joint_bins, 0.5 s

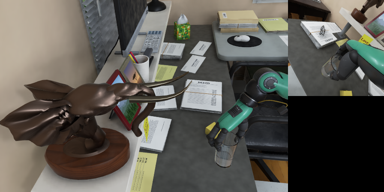R joints -83 -25 133 20 -77 -34, 28 322 163, 0 0 -100, -47 88 0, 65, tips 21 13 153, 30 98 154, 6 99 154. Camera -570 486 844, 77 18 -61, 16 -98 -8

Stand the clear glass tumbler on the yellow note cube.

144 132 134 135 114 120 108 128 128 128 128 128 128 128 128 128
